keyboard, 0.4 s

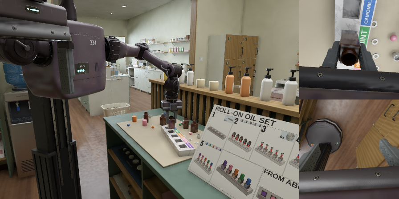R -165 51 267, 0 100 0, -43 0 -90, 110. L 120 373 1043, 0 100 0, 98 0 20, 34. Base. Camera 478, 0 23 97, 100 1 0

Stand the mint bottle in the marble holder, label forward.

L> d1 f25 s2 x11
